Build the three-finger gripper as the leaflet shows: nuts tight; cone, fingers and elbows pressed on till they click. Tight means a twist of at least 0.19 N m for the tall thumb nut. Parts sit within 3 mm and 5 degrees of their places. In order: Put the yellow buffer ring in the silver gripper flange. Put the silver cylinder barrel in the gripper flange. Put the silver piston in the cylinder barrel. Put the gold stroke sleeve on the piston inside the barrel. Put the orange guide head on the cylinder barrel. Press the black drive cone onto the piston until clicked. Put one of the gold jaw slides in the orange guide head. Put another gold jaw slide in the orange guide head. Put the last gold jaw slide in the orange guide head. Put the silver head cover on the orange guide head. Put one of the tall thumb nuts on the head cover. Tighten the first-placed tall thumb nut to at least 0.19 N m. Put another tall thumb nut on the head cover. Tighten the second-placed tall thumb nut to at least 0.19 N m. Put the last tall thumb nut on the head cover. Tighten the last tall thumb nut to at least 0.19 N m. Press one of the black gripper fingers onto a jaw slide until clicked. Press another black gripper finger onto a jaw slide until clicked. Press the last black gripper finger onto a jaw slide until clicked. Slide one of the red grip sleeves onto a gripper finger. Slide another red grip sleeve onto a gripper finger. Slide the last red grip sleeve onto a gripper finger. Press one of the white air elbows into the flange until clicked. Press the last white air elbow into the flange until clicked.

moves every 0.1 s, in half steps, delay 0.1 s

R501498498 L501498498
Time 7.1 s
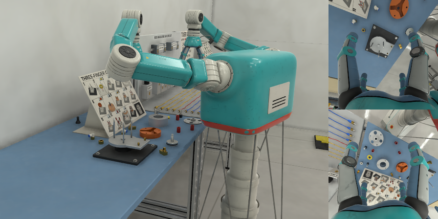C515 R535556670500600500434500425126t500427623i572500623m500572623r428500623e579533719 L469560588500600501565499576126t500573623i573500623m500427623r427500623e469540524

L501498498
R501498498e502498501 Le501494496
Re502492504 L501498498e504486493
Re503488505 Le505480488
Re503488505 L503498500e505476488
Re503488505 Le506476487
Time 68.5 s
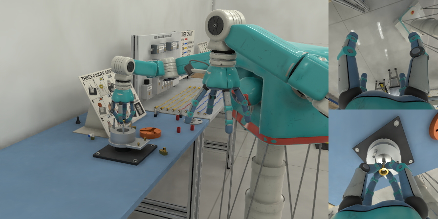C515 R461602573498600502599502489016t500487623i514500623m500516623r486500623e506560629 L534560442500600500483500599126t500573623i573500623m500427623r427500623e585536401

Ri487498494r513498494
R500500500i487498494r513498494
R500508500i487498493r513498493
R500512500i487498493r513498493
R500510500i487498493r513498493
R502508501i487498494r513498494
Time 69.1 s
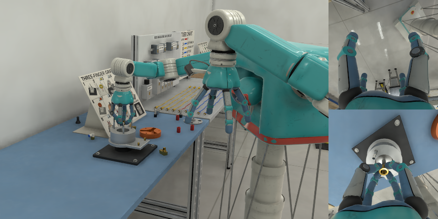C515 R461605573498600502599502489016t500487623i514500623m500516623r485500623e506561628 L534560442500600500483500599126t500573623i573500623m500427623r427500623e585536401

R503506500i487498494r513498494
R503504500i487498494r513498494
Ri487498494r513498494
Ri487498493r513498493
Ri487498493r513498493
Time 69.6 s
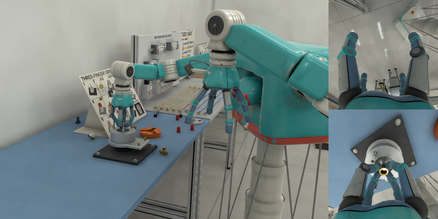C515 R461607573498600502599502489016t500487623i514500624m500516623r485500623e507562628 L534560442500600500483500599126t500573623i573500623m500427623r427500623e585536401

Ri487498493r513498493
R500500500i487498494r513498494
R502510501i487498494r513498494
R503516500i487498494r513498494
R503518500i487498494r513498494
R500516500i486498493r514498493
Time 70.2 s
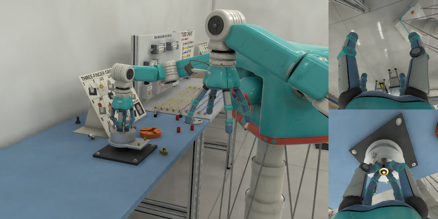C515 R461610573498600502599502489016t500487623i514500624m500516623r485500623e507563628 L534560442500600500483500599126t500573623i573500623m500427623r427500623e585536401

R500512500i486498493r514498493
R501506498i486498493r514498493
R501502498i486498492r513498493
Rt500510495i484498492m500487494r515498493
Rt500511494i483498490m500485492r516498491
Ri482498490m500484492r516498491
Rt500506497i490499496m500492497r509499496
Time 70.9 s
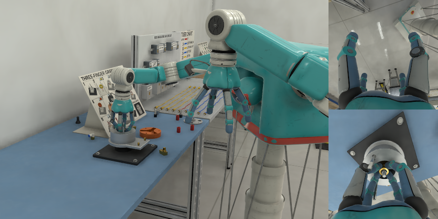C515 R461612573498600502599502489015t500488623i514500623m500516623r486500623e507565628 L534560442500600500483500599126t500573623i573500623m500427623r427500623e585536401

Rt500499500i500500501m500500501r500500501
Rt500498500i501500500m500502500r498500500
Rt500497500i502500499m500503499r497500500
Rt500497500i504500499m500504499r495500500
Rt500494500i505500499m500505500r493500500
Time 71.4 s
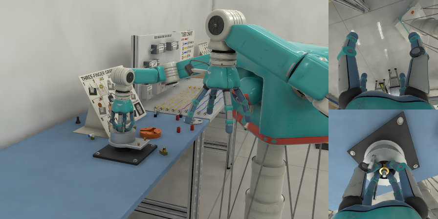C515 R461612573498600502599502489019t500485623i516500624m500518623r486500623e507565628 L534560442500600500483500599126t500573623i573500623m500427623r427500623e585536401

Rt500494500i505500500m500506501r492500501
Rt500493501m500507502r491500502
R502496501t500493502i505500501m500508502r490500503
R502486501t500492502m500508502r489500503
R500470500t500492502i505500501m500508502r490500503
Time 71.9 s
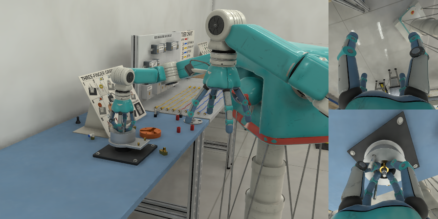C515 R461612573498600502599502489024t500483622i519500622m500520622r483500622e507564628 L534560442500600500483500599126t500573623i573500623m500427623r427500623e585536401

R500452500t500496502i502500501m500501502r495500502
R500440500t500504499i495500498m500494498r505500498
R502438501t500510497i488500496m500487495r514500495
R502446501t500502499i499500500m500497499r503500499
R502462501t500503498i496500498m500494498r505500498e495474503
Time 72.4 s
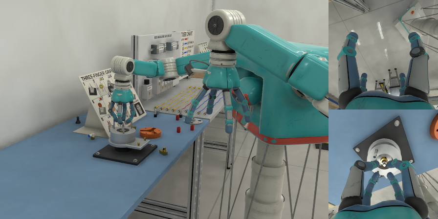C515 R461601573498600502599502489025t500481622i517500621m500520622r481500622e506559628 L534560442500600500483500599126t500573623i573500623m500427623r427500623e585536401

R503478500t500497501i505500502m500503502r496500502e496480502
hold
hold
Rt500499501
R500496500
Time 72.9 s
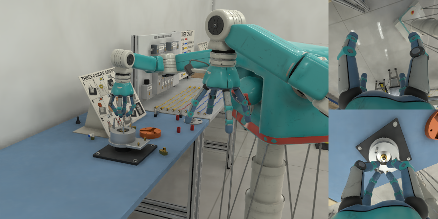C515 R461596573498600502599502489026t500480623i520500623m500520623r480500623e505555629 L534560442500600500483500599126t500573623i573500623m500427623r427500623e585536401

R505496507t500491500i509500500m500509500r490500500
R510494519t500482500i518500500m500518500r482500500
R520492541500502500500t500476500i524500500m500525500r475500500e508484549
R534492564t500474500i527500500m500527500r473500500e517482575
R546494587500504500500t500474500i528500500m500528500r472500500
R555502605498504499500t500478500i526500500m500526500r474500500
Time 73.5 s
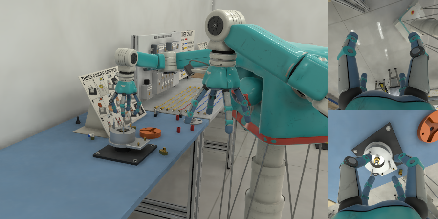C515 R466595584498600502599502488083t500451624i547500624m500547624r453500624e509553644 L534560442500600500483500599126t500573623i573500623m500427623r427500623e585536401

R556518609498504499500t500487500
R553542604498504499500t500491499
R550564596498504499500
R545580586498504499500
R540582576t500499500
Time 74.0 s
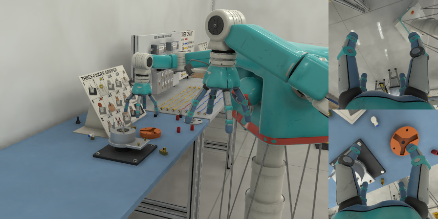C515 R479604609499600501599502484124t500431623i568500624m500569623r431500623e523556666 L534560442500600500483500599126t500573623i573500623m500427623r427500623e585536401

R535576567500502500500t500501501e556520543
R526560549500502500500e543518529
R518540531t500501500
R508518518
R505506507
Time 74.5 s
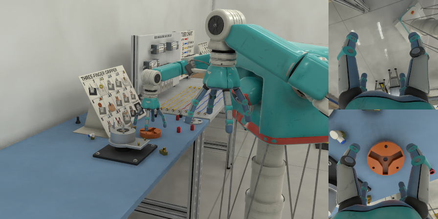C515 R487622624499600501598501482124t500432624i568500624m500569623r431500623e536560676 L534559442500600500483500599126t500573623i573500623m500427623r427500623e585536401

hold
hold
hold
R502506501
R502516501
R503528500500502497500
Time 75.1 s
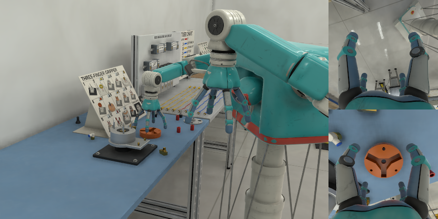C515 R487625625499600501598501482124t500432623i568500624m500569623r431500623e537561676 L534560442500600500483500599126t500573623i573500623m500427623r427500623e585536401

R501532498
R500526500500500500500
R502514501
R502506501
hold
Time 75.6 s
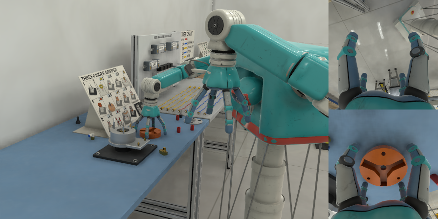C515 R487632625500600501598500482124t500432623i568500624m500569623r431500623e537564675 L534560442500600500483500599126t500573623i573500623m500427623r427500623e585536401

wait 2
Rt500505500i496500500m500496500r504500500
hold
Rt500504500i496500500m500496500r504500500
Rt500503500i496500500m500496500r504500500
Rm500496500r504500500
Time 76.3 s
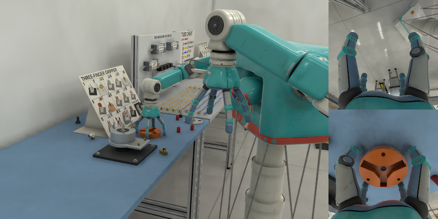C515 R487632625500600501598500482115t500436623i564500624m500565624r435500624e537565675 L534560442500600500483500599126t500573623i573500623m500427623r427500623e585536401

R501496498t500502500i496500500m500496500r504500500
Rt500502500i497500500m500496500r504500500
Rt500503500i496500500m500496500r504500500
Rt500503500i496500500m500496500r504500500
Rt500503500m500496500r504500500
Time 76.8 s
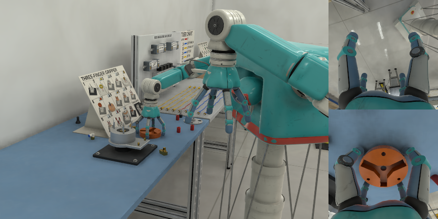C515 R487632625500600501598500482104t500441623i558500624m500558624r442500624e537565675 L534560442500600500483500599126t500573623i573500623m500427623r427500623e585536401

Rt500503500i496500500m500496500r504500500
Rt500503500i501500500m500496500r504500500
Rt500503500m500496500r504500500
Rt500498500m500501500r504500500
R502492501t500509500i484500500m500485500r514500500
R502488501t500521499i468500497m500469496r530500496
R500480500t500531496i456500491m500457490r542500490
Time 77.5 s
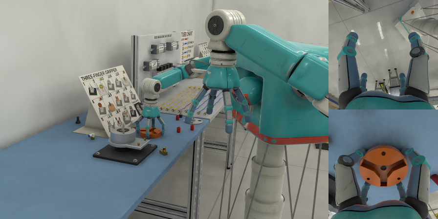C515 R487632625500600501598500482096t500445623i556500623m500553624r447500623e537564675 L534560442500600500483500599126t500573623i573500623m500427623r427500623e585536401

R500468500i457500492r542500490
R500464500
R500464500
R502472501
hold
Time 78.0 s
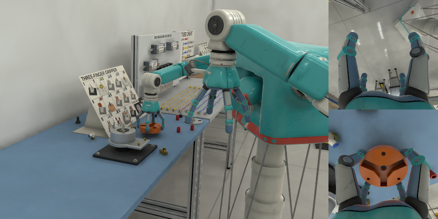C515 R487625625500600501598500482094t500446623i555500623m500552623r448500623e537561676 L534560442500600500483500599126t500573623i573500623m500427623r427500623e585536401

hold
hold
R497484492500506500500
R491470479500516500500
R483450462500530500500
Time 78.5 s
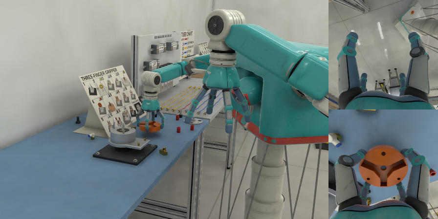C515 R487623624500600501598500479094t500446623i555500623m500552623r448500623e536561676 L534560442500600500483500599126t500573623i573500623m500427623r427500623e585536401

R475434447500544500500
R464418432502558501500
R460412421500566500500
R458412411500572500500
R456420407500576500500e430472419
